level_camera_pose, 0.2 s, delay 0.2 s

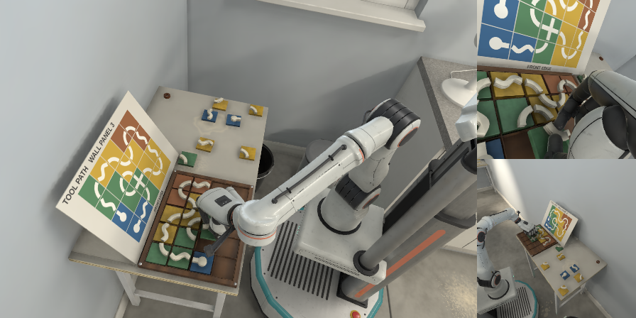R 13 880 456, -3 100 6, -57 -7 82, 0, tips 25 52 154, 26 80 156, 9 64 89, -15 60 80, -31 59 72. Base. Camera 930, 9 77 63, 99 -11 0
R503720364497600506443493582000t500500500i500500500m500500500r500500500l500500500 B500500500

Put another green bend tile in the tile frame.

R501722358497600505442494581000t501507497i501493497l501500500
